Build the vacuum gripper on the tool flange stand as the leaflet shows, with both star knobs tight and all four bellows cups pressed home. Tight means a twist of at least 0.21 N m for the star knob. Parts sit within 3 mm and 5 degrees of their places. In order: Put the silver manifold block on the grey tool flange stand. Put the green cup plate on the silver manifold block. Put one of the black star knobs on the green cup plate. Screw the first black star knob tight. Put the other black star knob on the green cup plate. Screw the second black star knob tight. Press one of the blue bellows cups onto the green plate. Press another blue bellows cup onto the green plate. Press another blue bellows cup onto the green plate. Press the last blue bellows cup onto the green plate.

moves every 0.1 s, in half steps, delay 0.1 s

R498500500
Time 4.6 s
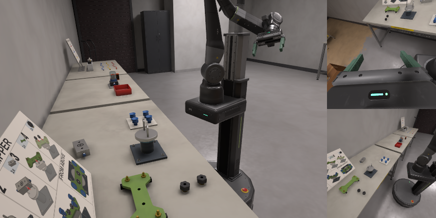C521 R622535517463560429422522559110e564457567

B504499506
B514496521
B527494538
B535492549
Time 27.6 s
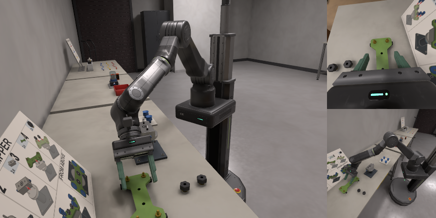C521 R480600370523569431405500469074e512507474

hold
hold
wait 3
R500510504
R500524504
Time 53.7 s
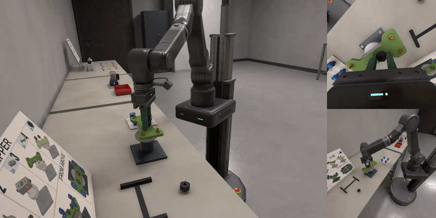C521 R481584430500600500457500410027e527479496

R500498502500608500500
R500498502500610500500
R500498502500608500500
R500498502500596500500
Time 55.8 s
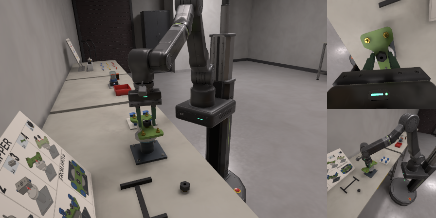C521 R481584430500600500405500468039e527479496

R500498502500392498500
R500500502498392500500
R500498502498392500500
R500498502500392500500
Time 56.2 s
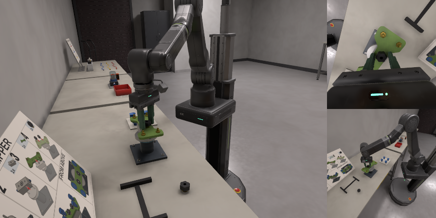C521 R481584430500600500460500408039e527479496

R500498502500392500500
R502498500500392500500
R502498502500392500500
R500500502500392500500
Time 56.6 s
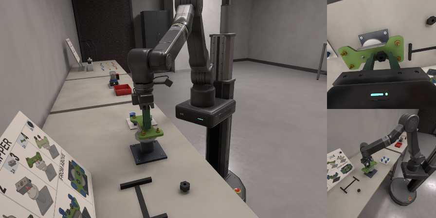C521 R481584430500600500540500409039e527479496

R500498502500392500500
R500498502500392498500
R502498502500392498500
R502500502500392500500
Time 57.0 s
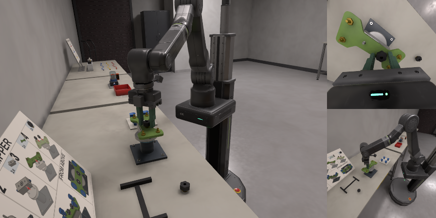C521 R481584430501600500595499468039e527479496

R502498502498392500500
R502498502498392500500
R500498502500392500500
R500498502500392500500
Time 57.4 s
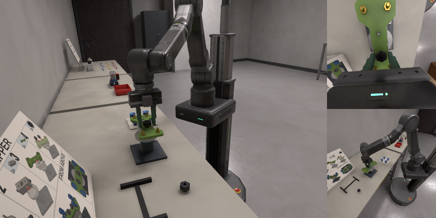C521 R481584430500600500588499548039e527479496

R502498502500392500500
R502498504498392500500
R502498504498392500500
R500498504500394500500
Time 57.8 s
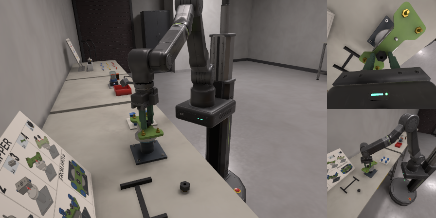C521 R482584430501600500523500597039e527479496

R500500502500406500500
R500500502500424500475
R500498502500454500500
hold
